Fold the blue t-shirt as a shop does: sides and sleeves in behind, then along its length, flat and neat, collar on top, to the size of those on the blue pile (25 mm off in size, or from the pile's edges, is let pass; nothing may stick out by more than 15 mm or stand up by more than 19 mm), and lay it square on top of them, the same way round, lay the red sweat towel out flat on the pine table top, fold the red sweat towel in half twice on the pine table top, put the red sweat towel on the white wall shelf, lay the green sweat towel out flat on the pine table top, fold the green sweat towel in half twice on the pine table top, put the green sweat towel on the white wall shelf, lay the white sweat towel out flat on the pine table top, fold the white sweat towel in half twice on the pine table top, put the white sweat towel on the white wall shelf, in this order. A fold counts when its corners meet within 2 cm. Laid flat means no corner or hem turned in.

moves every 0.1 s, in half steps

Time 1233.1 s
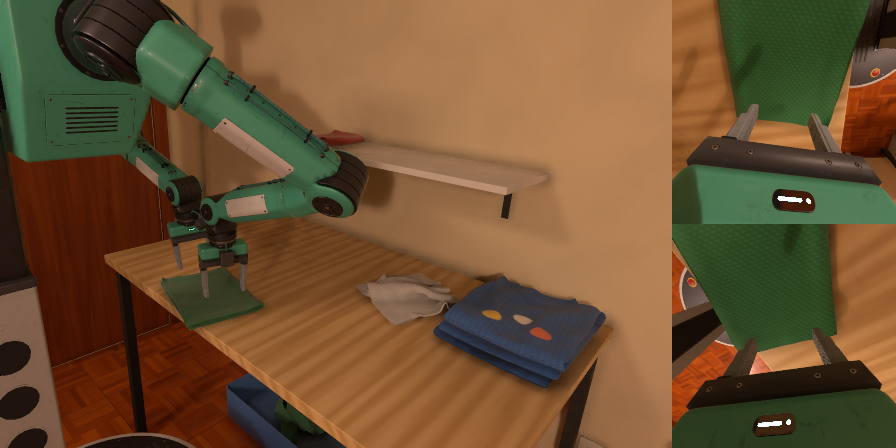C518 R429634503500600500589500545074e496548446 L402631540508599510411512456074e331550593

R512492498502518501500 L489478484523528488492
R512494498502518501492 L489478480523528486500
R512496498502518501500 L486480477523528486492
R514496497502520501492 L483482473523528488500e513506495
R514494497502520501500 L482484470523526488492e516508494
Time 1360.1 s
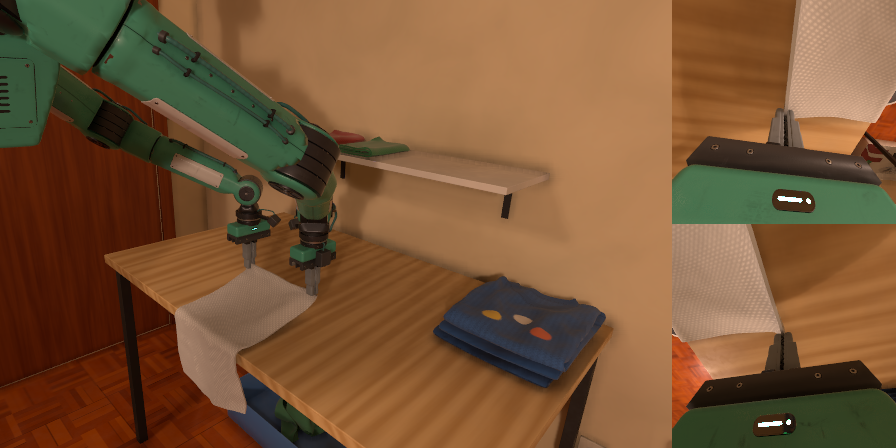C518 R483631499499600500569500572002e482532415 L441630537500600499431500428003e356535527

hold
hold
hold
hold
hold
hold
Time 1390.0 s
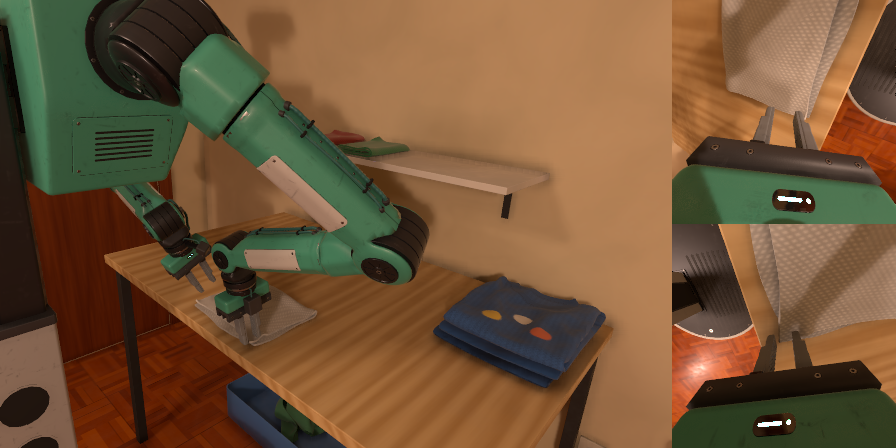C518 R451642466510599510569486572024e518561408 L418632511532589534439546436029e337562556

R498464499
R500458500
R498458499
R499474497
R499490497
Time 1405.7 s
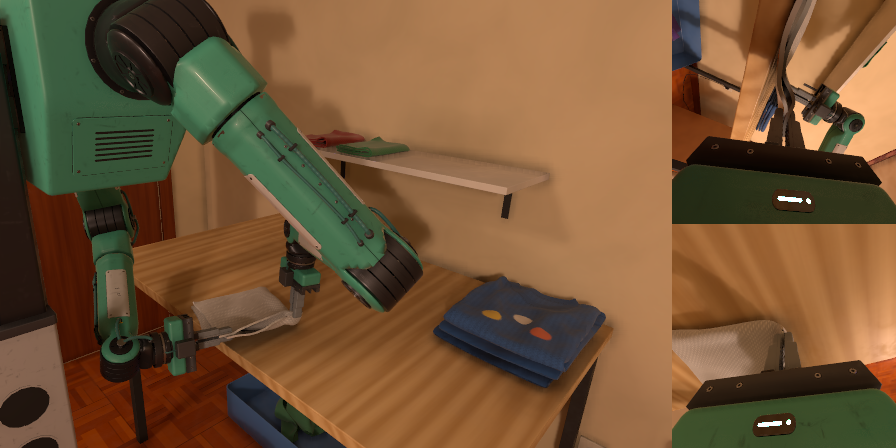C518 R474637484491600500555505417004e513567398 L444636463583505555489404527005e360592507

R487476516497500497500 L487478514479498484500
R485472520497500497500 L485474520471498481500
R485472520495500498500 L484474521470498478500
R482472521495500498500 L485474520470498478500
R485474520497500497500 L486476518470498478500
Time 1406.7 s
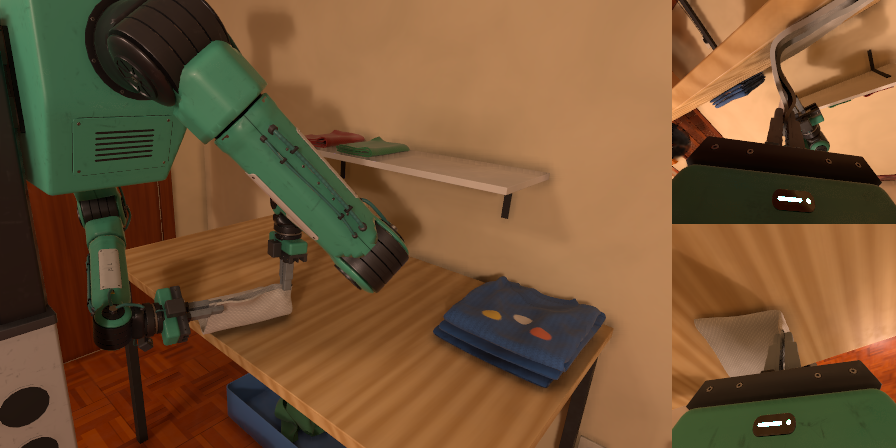C518 R467625495496600494555497417004e510568415 L437625474583505555458441569005e350589519

R486484518e496494533 L486486518468496477500
R485484520496500498500 L486488518470498478500
R487486520496500498500 L488486519470498478500
R485488520 L486488518469498480500
R486488518497500497500 L486490518469498480500e488490519
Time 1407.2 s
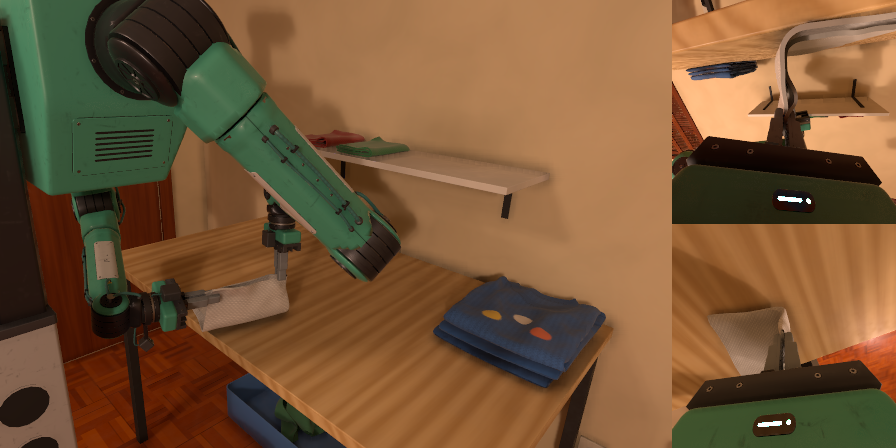C518 R463622501497600491555494417004e508567423 L433622479583505555448473581005e345586524

R486490518 L487492516470498478500
R485494520497500497500 L487494516470498478500
R486496518 L487498516469498480500
R486498518498500499500 L486500518469496480500
R483502519498500499500 L486502518470496478500
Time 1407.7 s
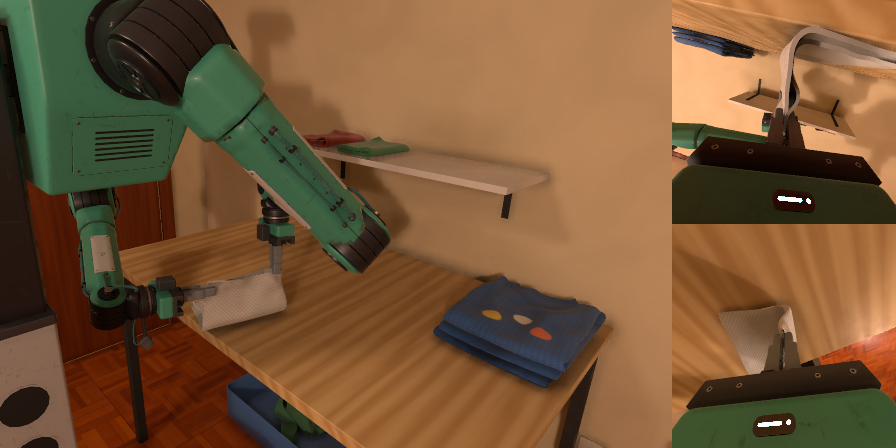C518 R460620506499599489555491417004e505567430 L430621484583505556444507583005e340584527

R486504518 L487502516470498478500e490492513
R486506518499498497500 L486504518468498479500e491490516
R488508519497500497500 L488506517469498480500
R485508520 L487508516469498480500
R486508518498500499500 L487510516469498480500
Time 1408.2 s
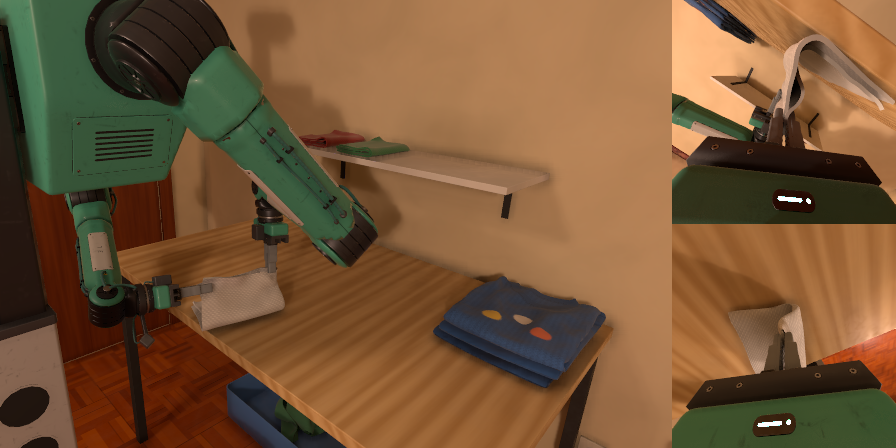C518 R456623512501599487555488417004e500568437 L426623489583505556448542574005e337582530

R487510516 L487510516470498478500
R488510517498500499500 L487512516470498478500
R487512516 L489512515469498480500
R487512516499500497500 L489510515469498480500e494494508
R487512516 L487512514468498479500e496494509
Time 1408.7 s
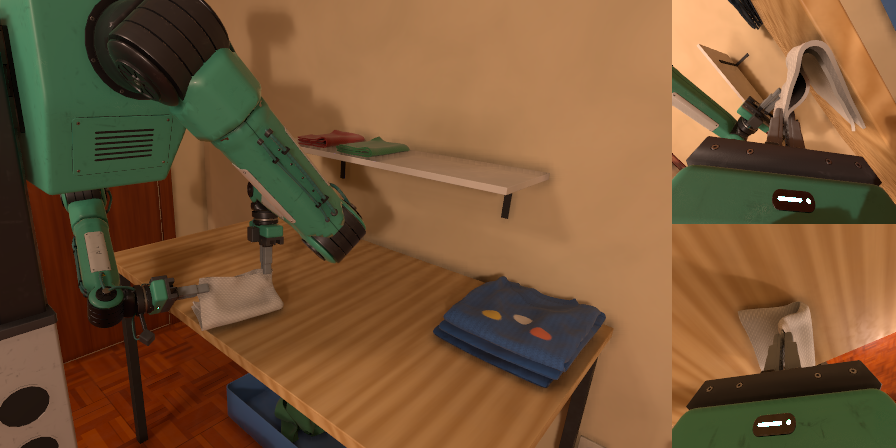C518 R452626517502599485555486418004e495568442 L423626494583505556458570557005e333580532

R489514515 L488514512469498480500
R490518513 L490516513469496480500
R490518513 L490516513469496480500
R490518513 L491516511471498481500
R492514509 L492514508477498483500
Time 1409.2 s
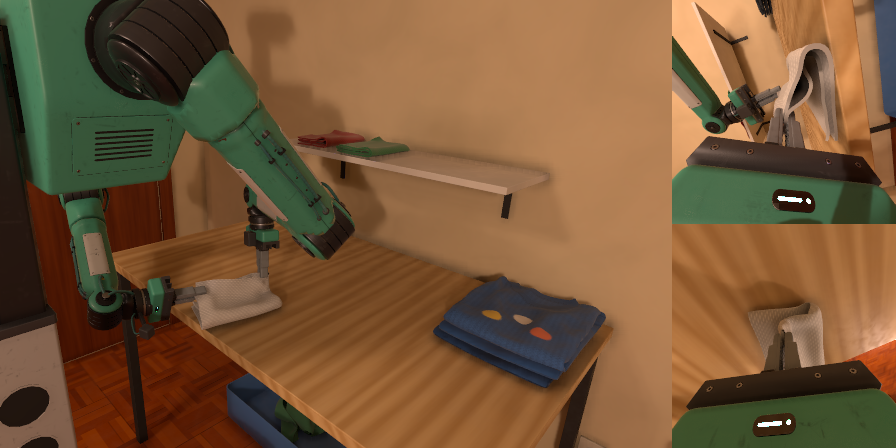C518 R449631521502599485555486418004e490569446 L420631498583505556472590533005e331579533

R493512506 L493512506481498488500
L497506503490500493500
hold
hold
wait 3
R502498496 L502498496
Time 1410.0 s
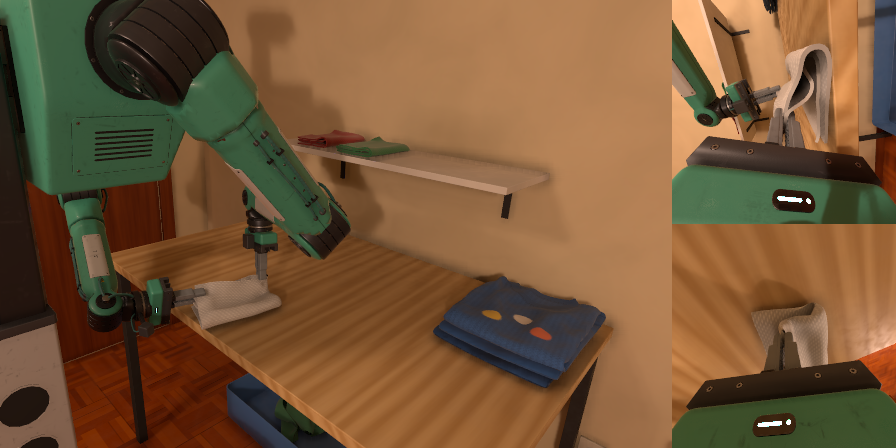C518 R448633522502599485555486418004e489569447 L420632499583505556477594526005e330579533

L502498495
hold
hold
hold
R500502500 L499502502495500496500
R501508503 L498506504490500493500
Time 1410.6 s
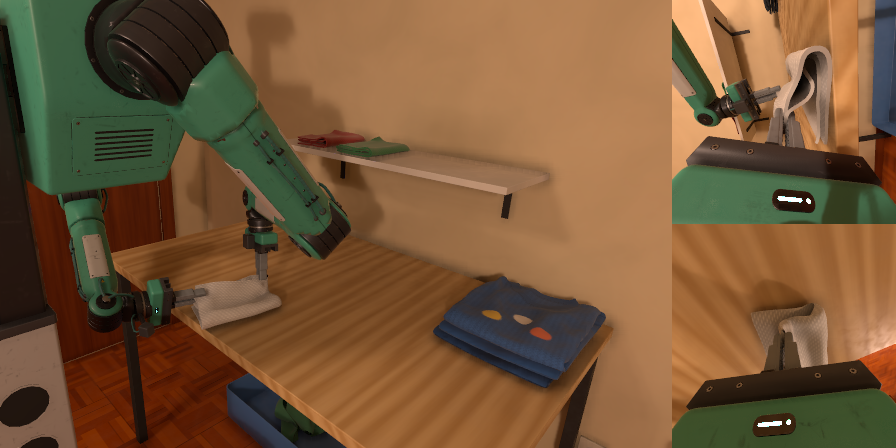C518 R448633522502599485555486418004e489569447 L420633499583505556478594525005e330579532

R501512507 L499512508484498491500
R500516509 L500516511481498488500e507500503
R502516510 L500516511481498488500
R504516511 L502516512480498487500
R504516511 L502516512480498487500
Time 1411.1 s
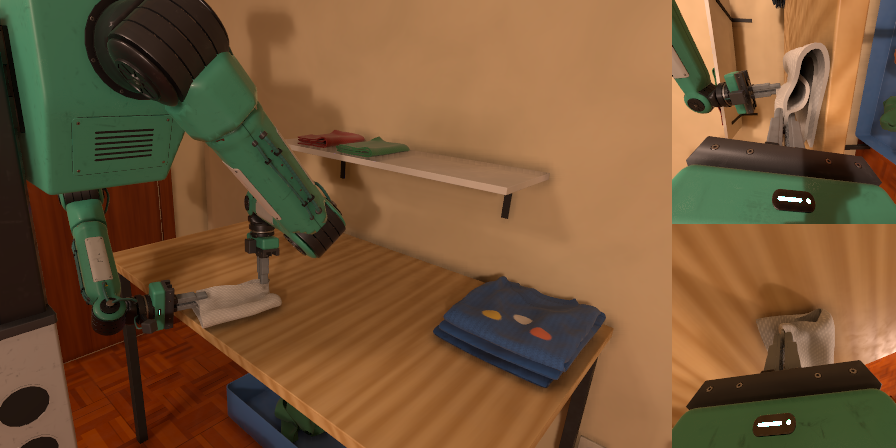C518 R449638525502599485555486418004e486569449 L420637503583505556488599508005e331580533

R502516510 L502514512481500488500
R501512507 L500512509484500491500
R500508504 L499508506490500493500
R499504502
L498500499
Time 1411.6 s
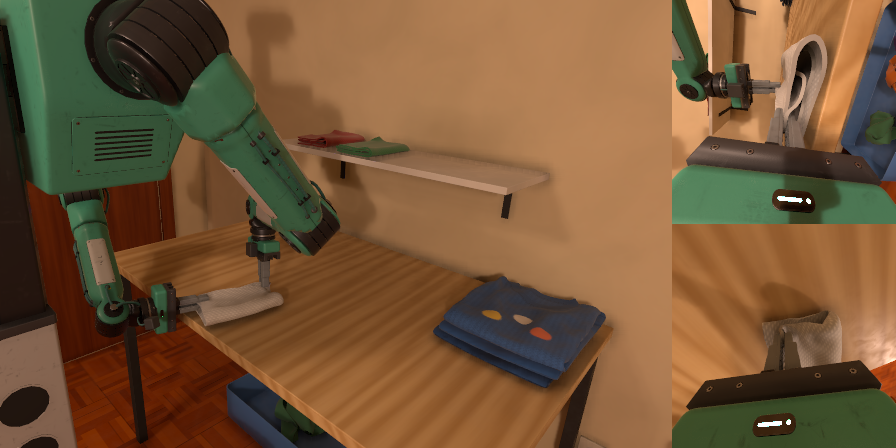C518 R449641527502599485555486418004e484569451 L420640505583505556496600497005e331579533

hold
hold
L501494498500500500514
L501492498500500500513
L499490497
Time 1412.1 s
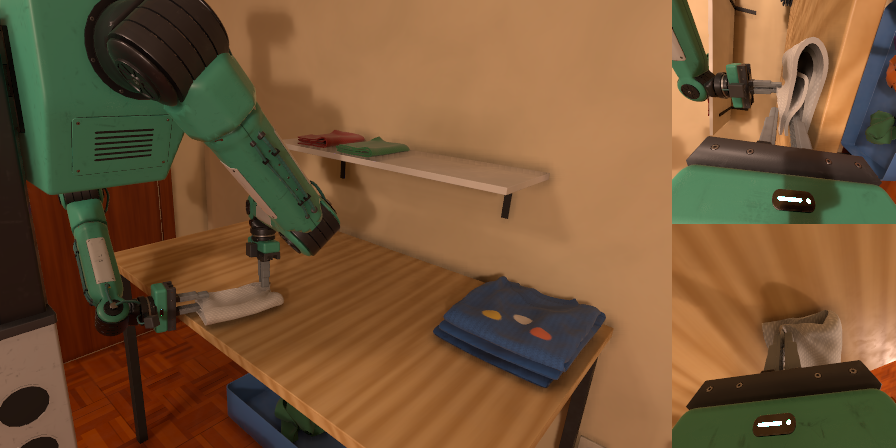C518 R449641528502599485555486418004e484569451 L420639505583505556496600497018e331579533

L499492497
hold
hold
L501498498
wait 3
L497498501
L496498505
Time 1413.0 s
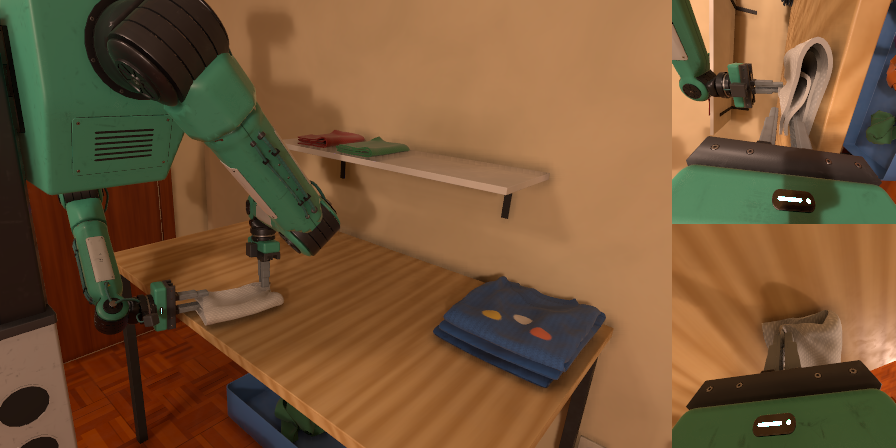C518 R449641527502599485555486418004e484569451 L419638506583505556496600497018e330579534

L495498511
L494498515
L492498514
L493498512
L492498514
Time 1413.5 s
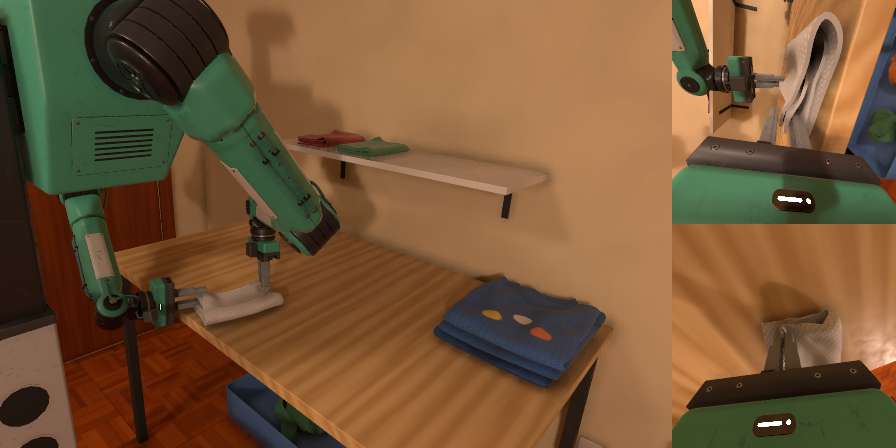C518 R449641528502599485555486418004e484569451 L418638510583505556496600497018e328577536

L491498516e501492513
L491498516
L492498514
L491498511
L491498511
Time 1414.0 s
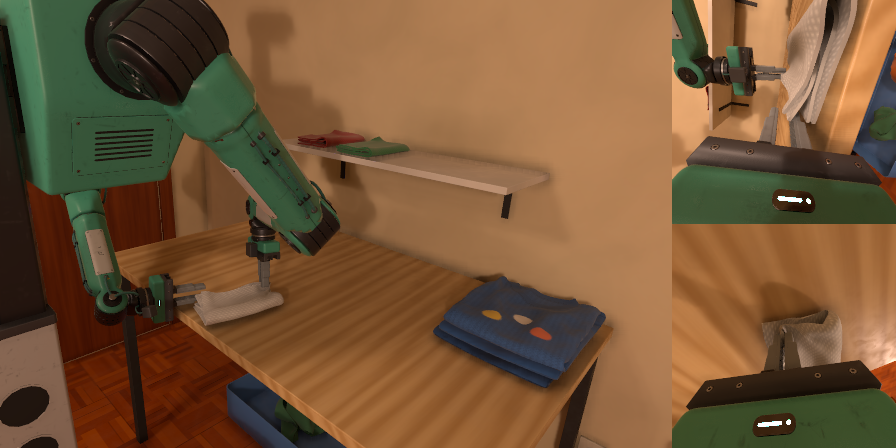C518 R449641528502599485555486418004e484569451 L415638514583505556496600497018e327574539

L493498510
L495498507
L497498503
hold
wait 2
R499498497
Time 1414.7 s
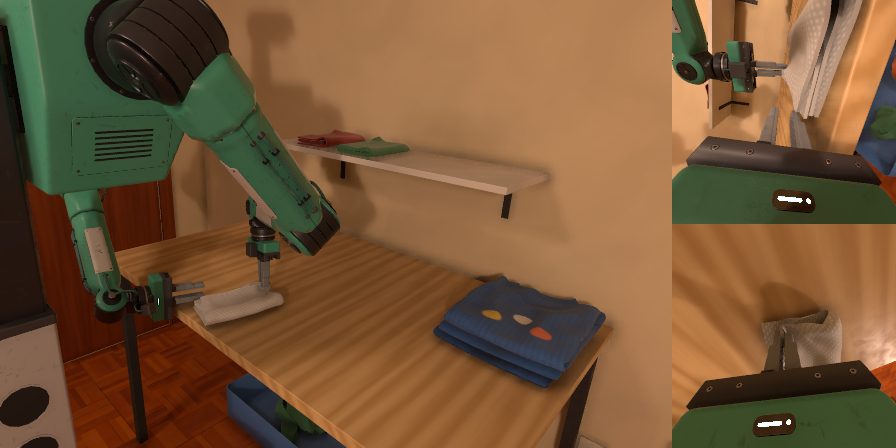C518 R449641528502599485555486418004e484569451 L414638516583505556496600497018e326573540

R497498497
R495500496e502496505
R494500493
R492498492
R492498492
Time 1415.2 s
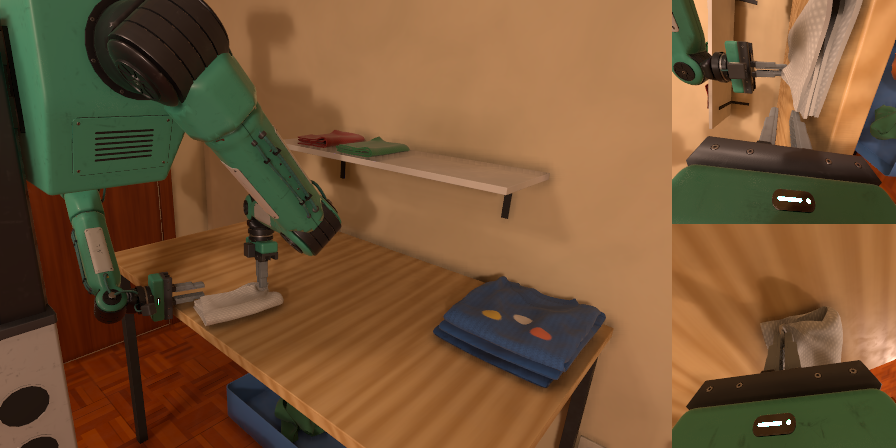C518 R448641527502599485555486418004e485569451 L414638516583505556496600497018e326573540

R494498493
R496498494
hold
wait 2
R501498498
R502500501
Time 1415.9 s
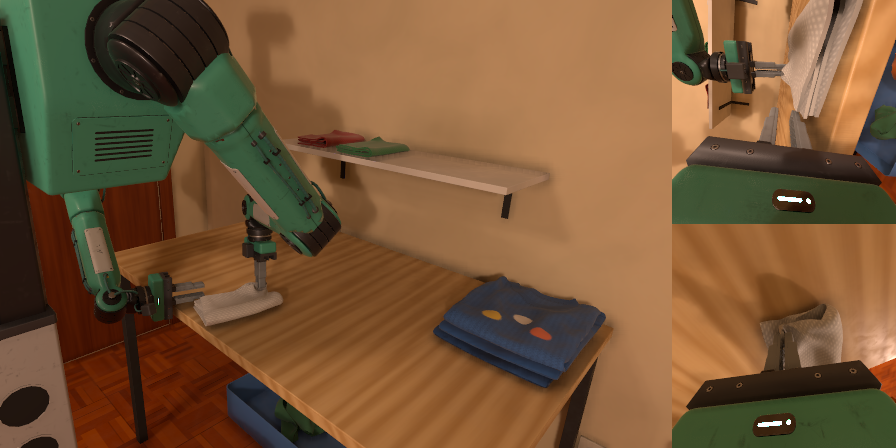C518 R447641526502599485555486418004e484569451 L414638516583505556496600497018e326573540

R505500502
R507498503
R507498503
R506500501
R506500501
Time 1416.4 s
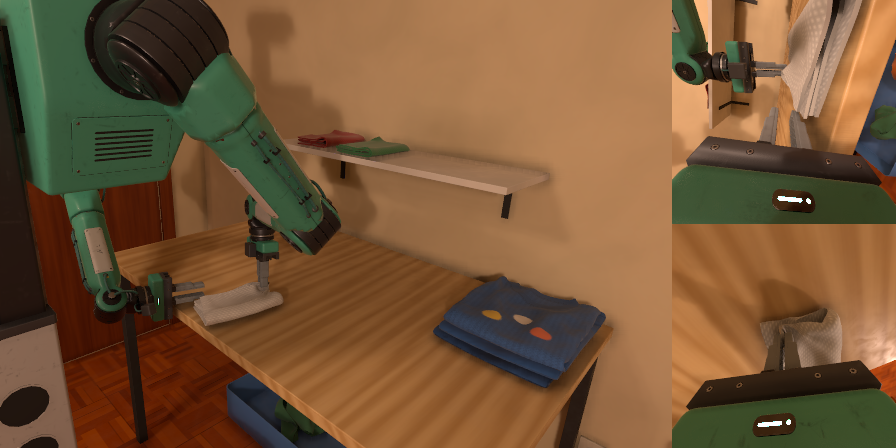C518 R448641527502599485555486418004e484569451 L414638516583505556496600497018e326573540

hold
R503498499
hold
hold
R501498498500500500520
hold
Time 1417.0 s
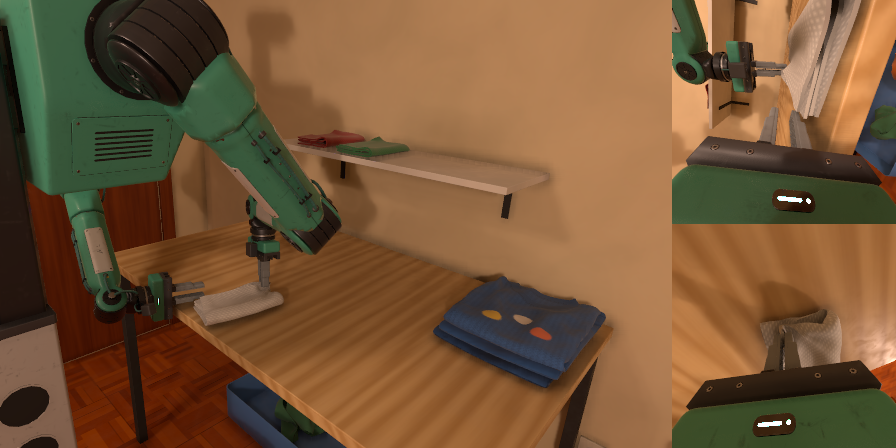C518 R449641528502599485555486418008e485568451 L414638516583505556496600497018e326573540

R501496498
R499492497
R499486497
R501480498
R501472498
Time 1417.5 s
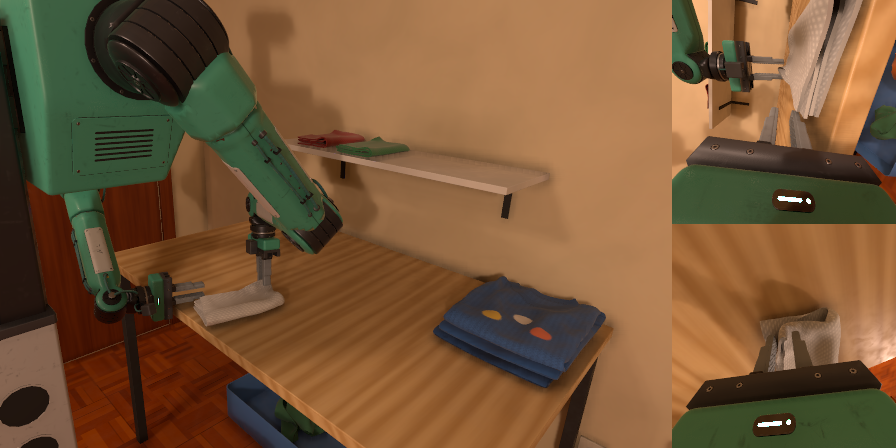C518 R449638528502599485555486418024e485568451 L414638516583505556496600497018e326573540

R499468497
R499478497
hold
R501498498
R501498498
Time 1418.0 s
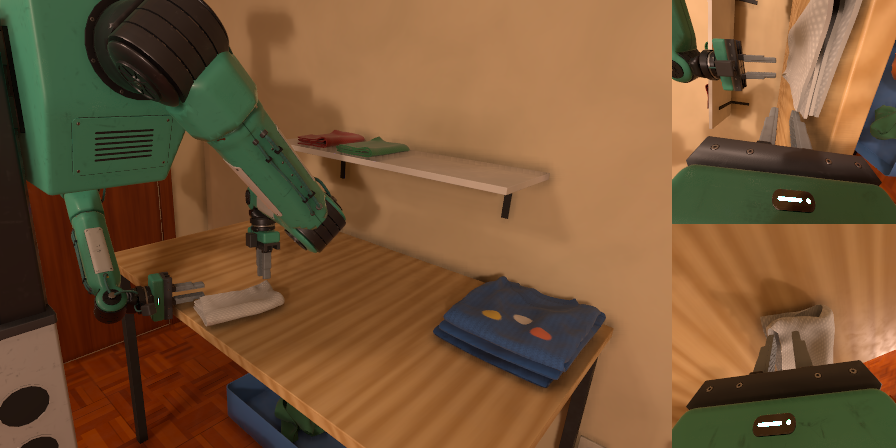C518 R449634528502599485555486418024e487567452 L414638516583505556496600497018e326573540

R502496496
R505490489 L494496493
R512482481504500502500 L485496489499500502500
R522472470505500502500 L477494483
R528466462506500501500 L473494477499500502500
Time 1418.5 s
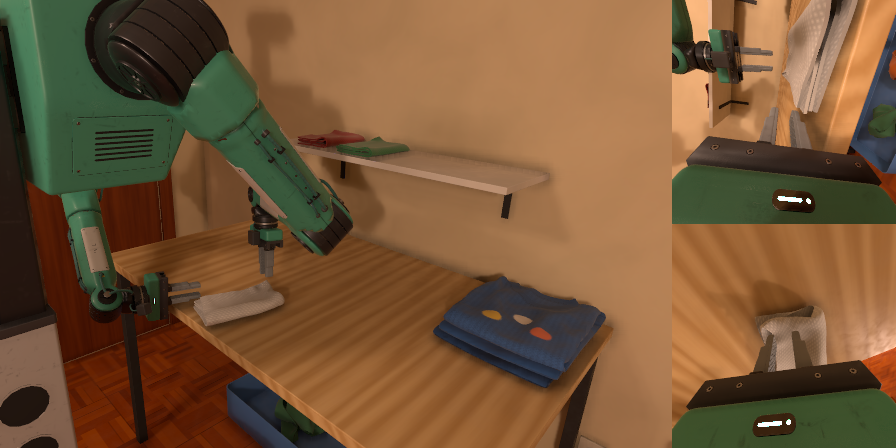C518 R452630524501599487555488417024e491568447 L411637514583506556495600496018e324573539

R529466458506500501500e547494457 L472494475497500503500
R529472458506500501500 L475492476
R530478456505500502500 L478492475498500504500
R529482454505500504500 L479494473498500505500
R532484453505500504500 L482494472498500505500e495500498
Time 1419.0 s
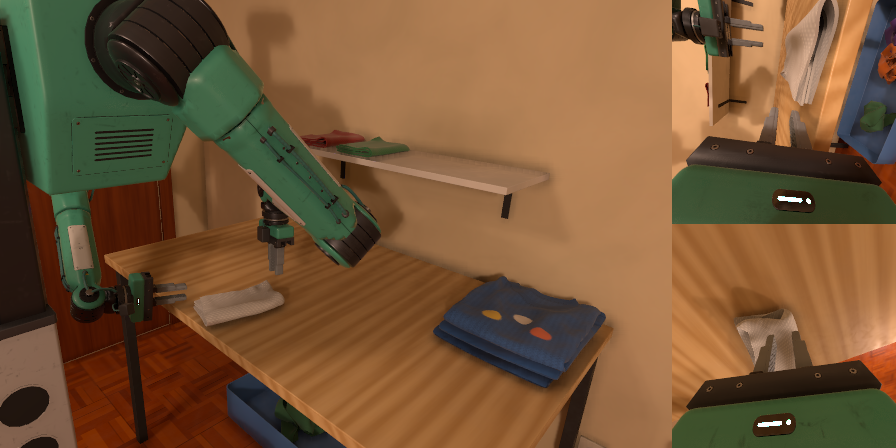C518 R460623513499600493555494417024e503567433 L404636508583511555491599494018e320572538

R532486451505500502500 L484494471496500505500e497500497
R532488451505500502500 L488494468495500507500e496502494
R531488450505500504500 L489496469497500507500
R531490448505500504500 L492494468498500505500
R531492448505500502500 L494494469496500505500
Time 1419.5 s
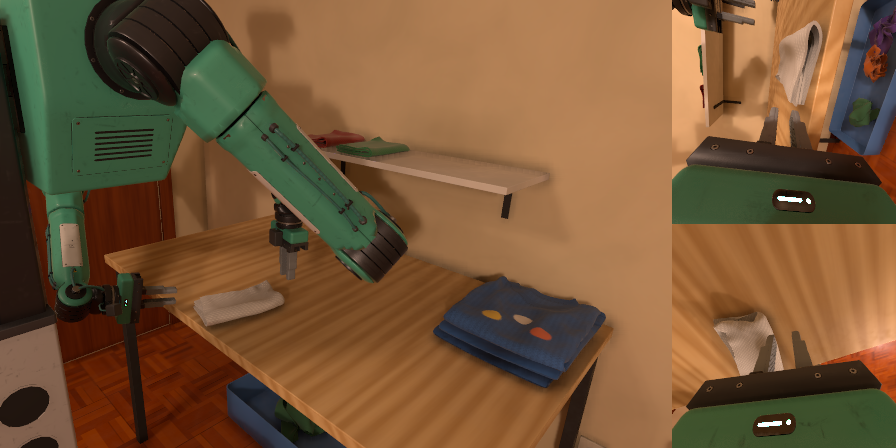C518 R469620500496600498555501417024e512566417 L401635500582517555486598490018e318573536

R525496457505500502500 L496496474496500505500
R518498469 L498496480498500504500
R509498484 L498498488
hold
hold
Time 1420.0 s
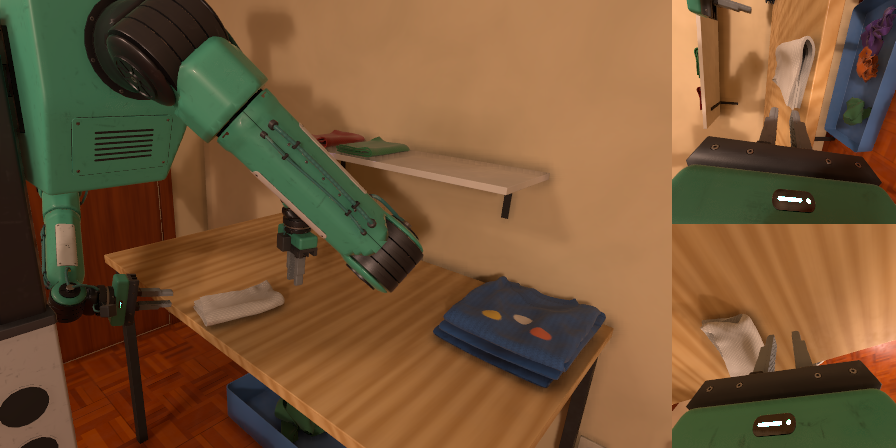C518 R473620493495600501555503417024e515565408 L400634496581521555483598488018e318574534

hold
L502492501495500507504
L507486503492502514500
L510482507486504522500
L513478510483504530500
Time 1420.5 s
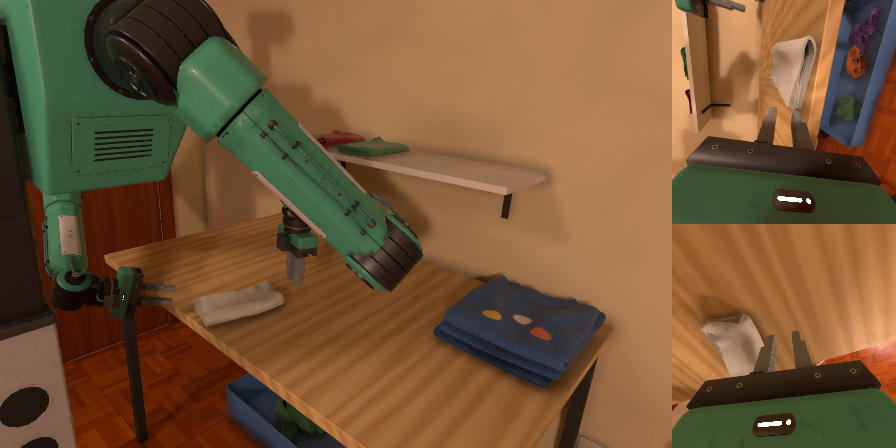C518 R473620493495600501555503417024e515565408 L402632497579532552473595483022e316571538

L515478511480504531500e498468540
L516482509480504531500e505470539
L516490509480504531500e508472536
L515496511480504531500e513476534
L516502513481506533500
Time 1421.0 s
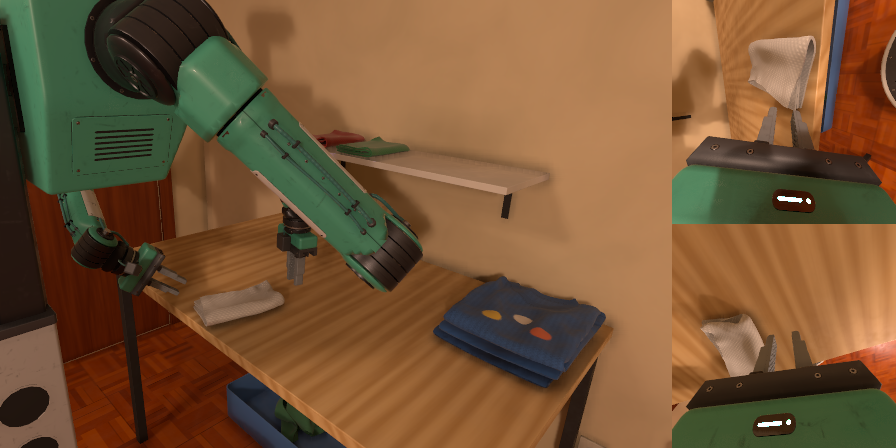C518 R473620493495600501555503417024e515565408 L406628500567563540446578468022e317563548

L518504514483506534500
L519506517484504532500
L519506517482502531500
L519506517481504533500
L519506517481504533500
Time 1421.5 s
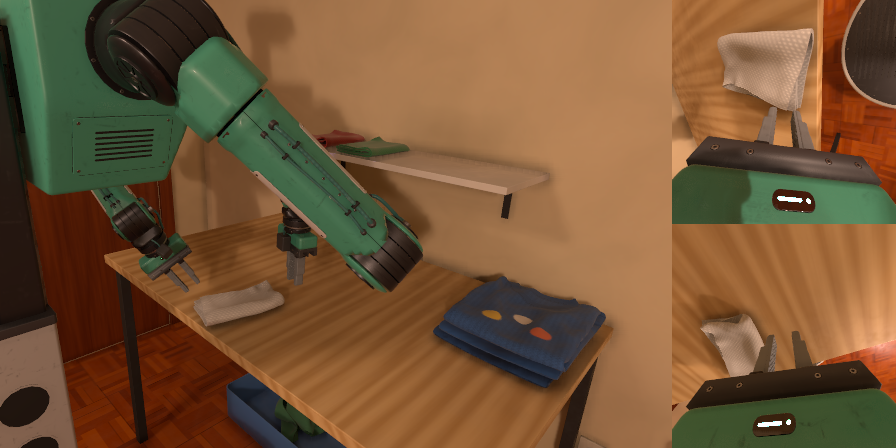C518 R473620493495600501555503417024e515565408 L411630505545586525424552460022e326558556

L520504515481504533500e555480533
L517506512483504534500e559482530
L513512510483502534500e556488522
L510518507484500532500e552494516
L505520502486500527500
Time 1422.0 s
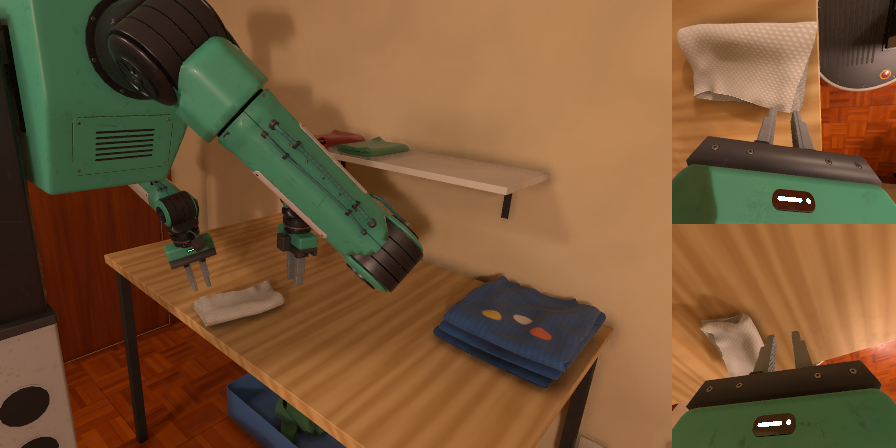C518 R473620493495600501555503417024e515565408 L416633509517598509412519456022e340555563

L504518500489500519500
L503510499495500511500
hold
L498500499500500500500
hold
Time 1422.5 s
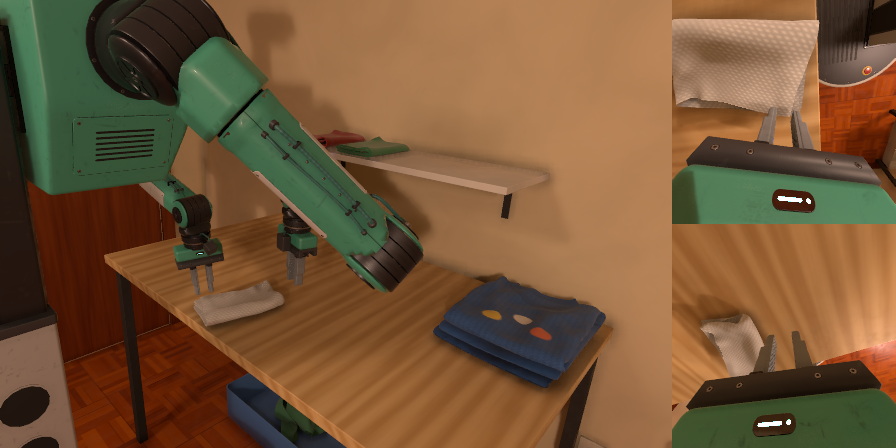C518 R473620493495600501555503417024e515565408 L417636509508600504411509456022e344555563

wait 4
L498498499
hold
L498500499
hold
hold
L499500497
L499504497
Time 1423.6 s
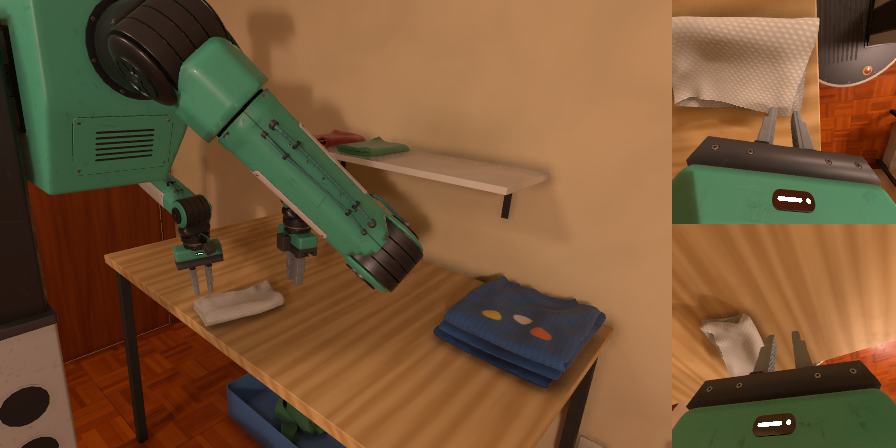C518 R473620493495600501555503417024e515565408 L417636509508600504411509455022e344555563

L499508497
L498512499
L498512499
L497512497
L497512497
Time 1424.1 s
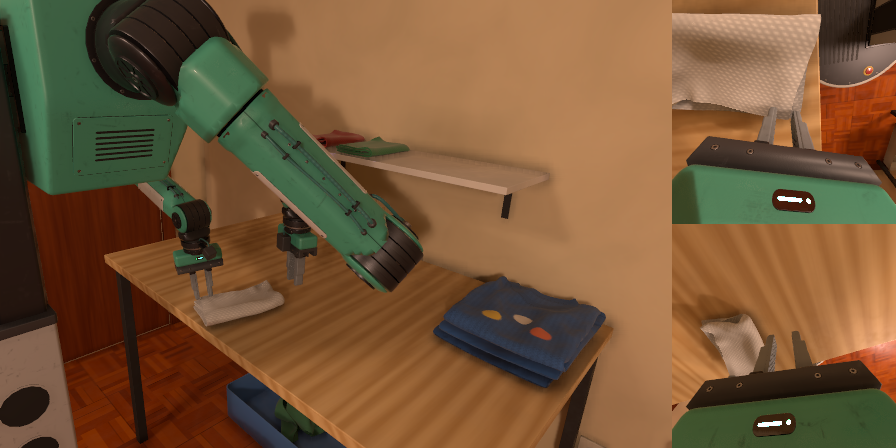C518 R473620493495600501555503417024e515565408 L416640509508600504411509456022e344556562

L499512497
L499510497
L499506497
hold
hold
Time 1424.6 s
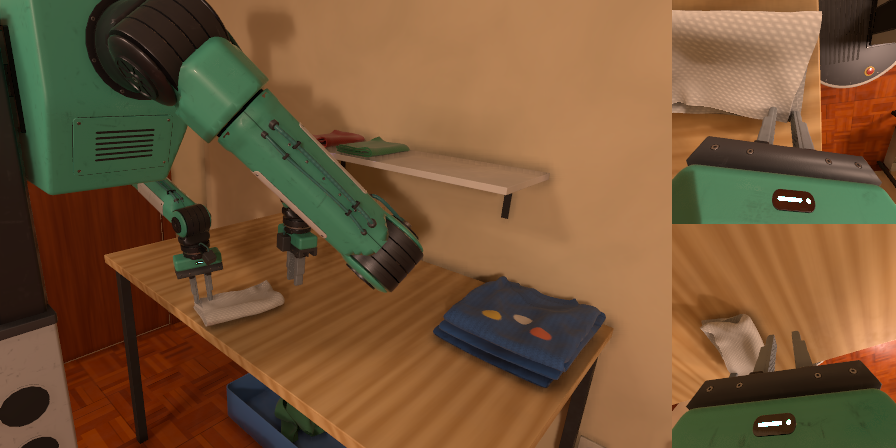C518 R473620493495600501555503417024e515565408 L416642509508600504411509455022e344557561

L502500501500500500492
L505500502
L505498502500500500497
hold
hold
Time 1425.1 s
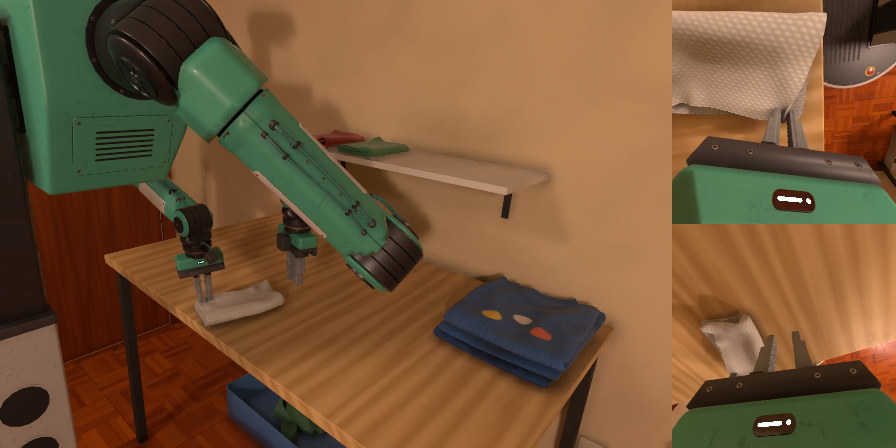C518 R473620493495600501555503417024e515565408 L417642509508600504411509455011e345557562

hold
L503498499500500500496
L506498501
L505500502500500500497
L502500501
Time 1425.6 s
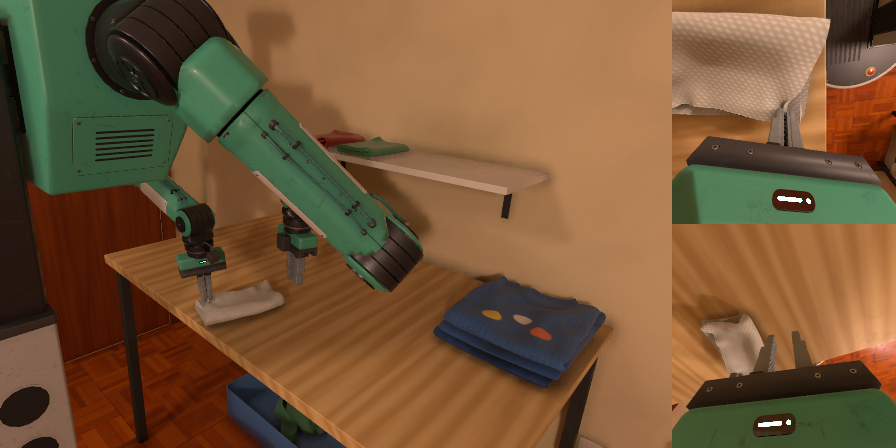C518 R473620493495600501555503417024e515565408 L418642510508600504411509455003e345557562

hold
hold
L498494499
L497488497
L497484497
L497486497
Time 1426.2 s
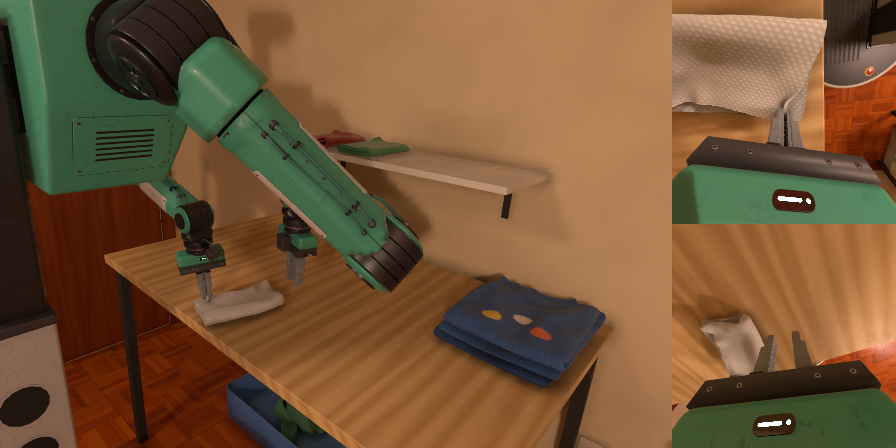C518 R473620493495600501555503417024e515565408 L418640509508600504411509455003e345556562

L496490498
hold
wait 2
L497498497
L496496494
L495496491
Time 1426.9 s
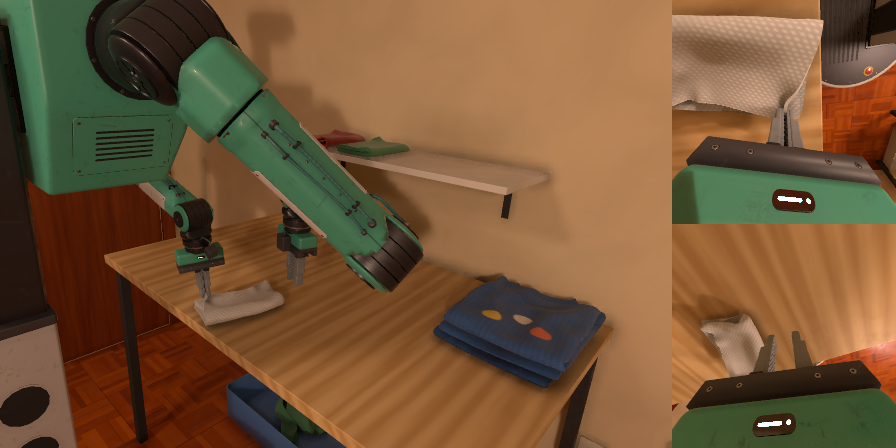C518 R473620493495600501555503417024e515565408 L417639509508600504411509455003e344556562

L495498491
L495500491
L494502493
L494504493
L494506493
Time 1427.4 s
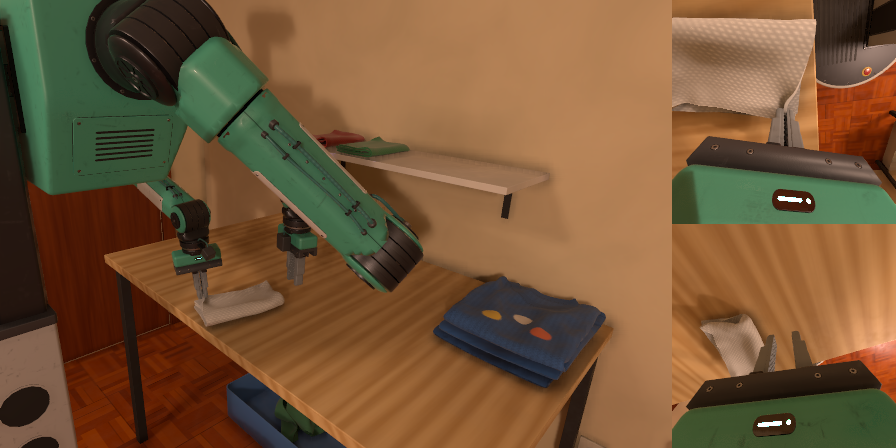C518 R473620493495600501555503417024e515565408 L416639507507600504411508455003e344557562

L497508497
L499506497
L499504497
hold
hold
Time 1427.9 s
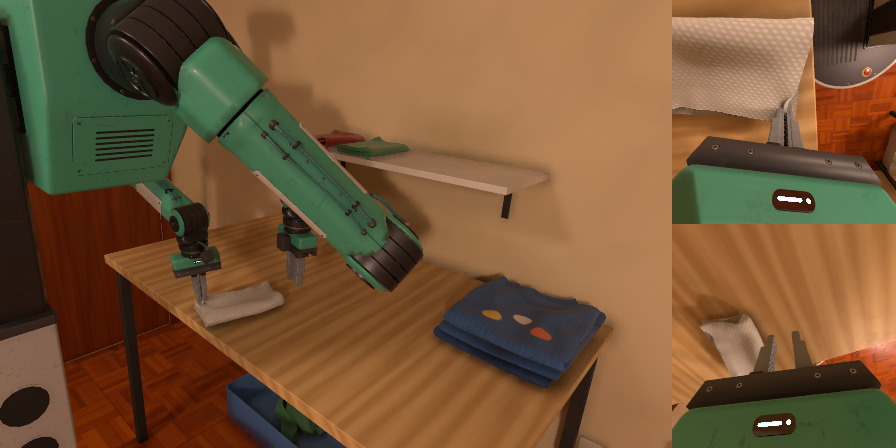C518 R473620493495600501555503417024e515565408 L416641507508600504411509455003e344557561

hold
L493500497500500500523
L487502494
L486502492
L490498493
L493492495
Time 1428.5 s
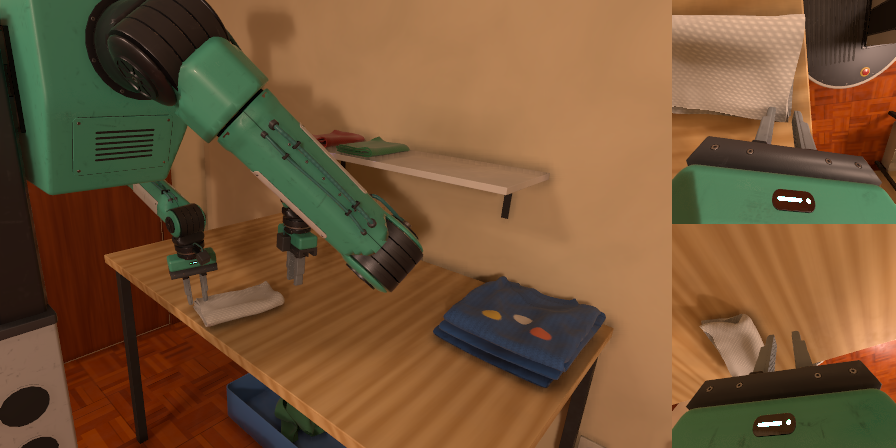C518 R473620493495600501555503417024e515565408 L413641506508600504411509455026e342558561

L497486497
L498478499
L500472500
L501468498
L501468498
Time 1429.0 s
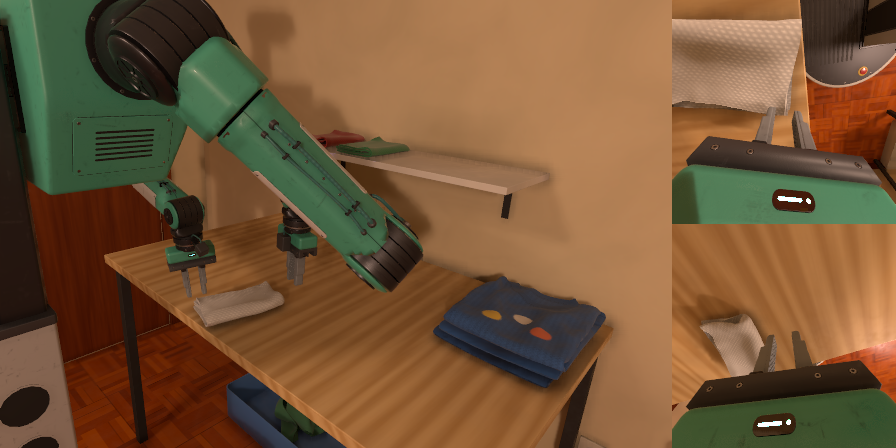C518 R473620493495600501555503417024e515565408 L413635506508600504411509455026e341556562

L499478497
hold
hold
hold
R491502511 L497500497
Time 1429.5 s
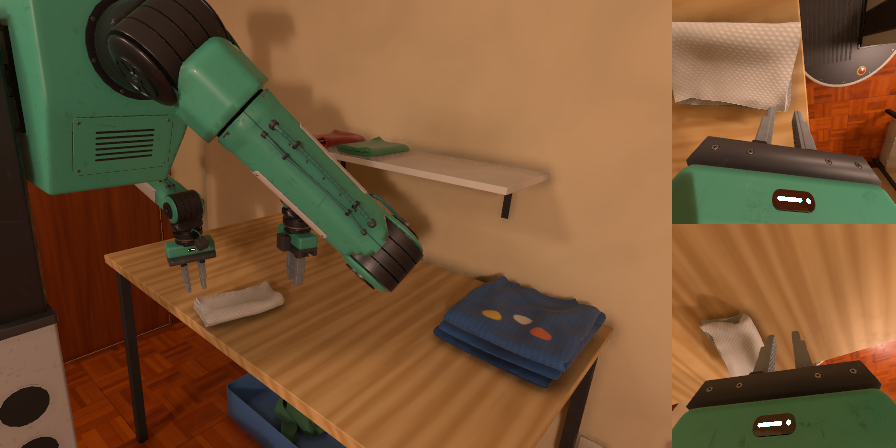C518 R473620493495600501555503417024e515565408 L413633506508600504411508455026e341555563

R481506529498500499500e490504539 L493500495
R469510545e479506558 L491500492
R464514558496500498500 L489500491
R460518557496500498500 L489502491
R461518555496500498500 L491504492
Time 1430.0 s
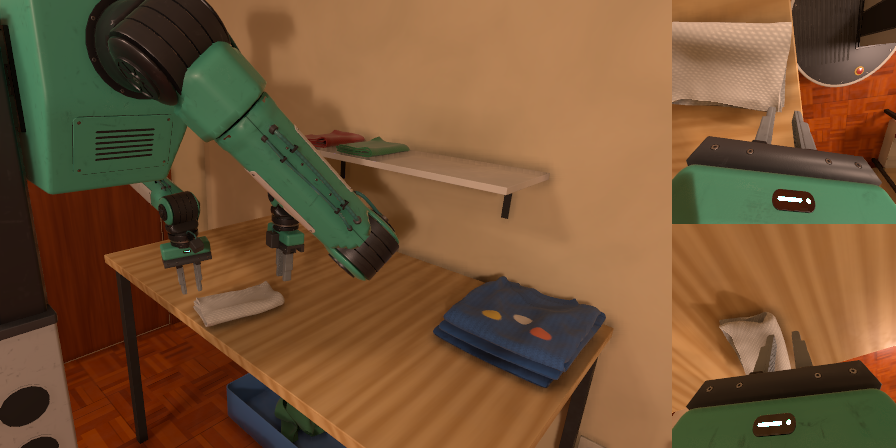C518 R464624507496600497555500417024e508567423 L410633504507600504411508455026e340555562

R463520554496500498500
R463520554 L499504497
R462522553499500497500 L499506497
R462524551499500497500 L499508497
R467526545499500497500e461498555 L499508497e507500503
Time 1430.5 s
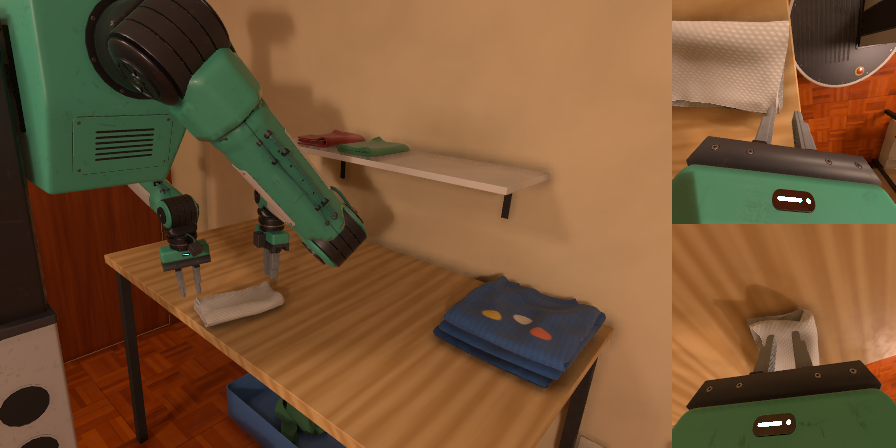C518 R454631522498600494555496417024e496569440 L410635503508600504411508455026e340556561

R474528534498500499500 L499510497
R485528520 L501512498
R492528508500500500500 L501514498
R497528501 L500514496
R498526499 L500514496
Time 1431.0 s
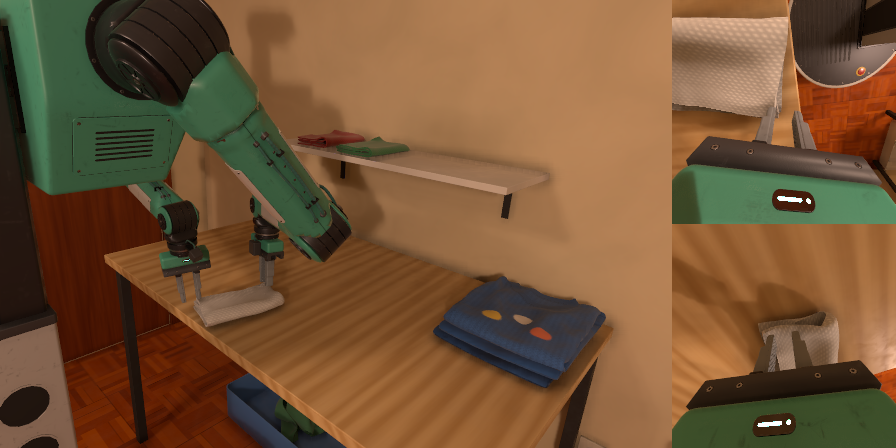C518 R451639527498600493555495417024e489570446 L410639503508600504411508455026e341557561

R498522499 L501514498
R497518501 L501512498
R499512502 L499508497
R500506500 L499506497
hold
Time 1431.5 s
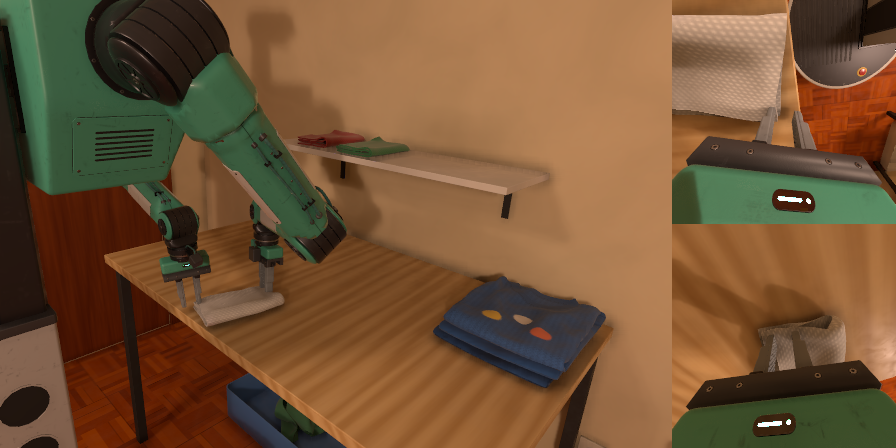C518 R450643527498600493555495417024e487571446 L410642503508600504411508455026e341558560

L501500498
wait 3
R499488497 L501486498
R499476497 L501474498
R501470498 L501470498
R501472498 L499472497
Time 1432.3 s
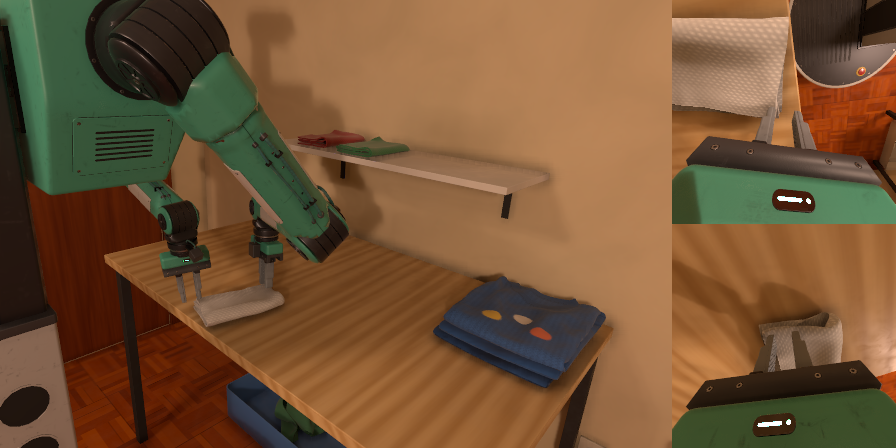C518 R450639527498600493555495417024e488570446 L410638504508600504411509455026e341557561

R499482497 L499482497
R499492497
hold
hold
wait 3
L502498496
